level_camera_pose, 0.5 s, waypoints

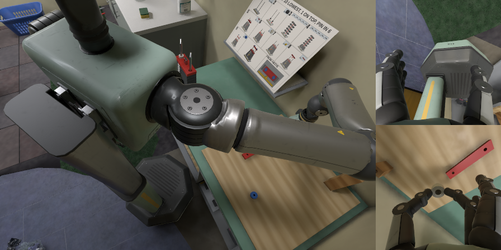R 474 726 379, 1 100 1, -99 1 12, 21, tips 0 -21 144, 23 77 145, 0 18 146, -23 78 145. L -520 1230 497, 1 98 -21, 75 13 65, 126, tips 0 76 145, 23 -74 147, 0 -74 147, -23 -74 147. Base. Camera 1701, 2 86 51, 100 -2 0
R618682345501600501401501512021t500500500i500500500m500500500r500500500 L370807374501598479575513565126t500500500i500500500m500500500r500500500 B500500500

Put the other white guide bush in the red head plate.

R582661371500600501401500512007t500510497m500486495
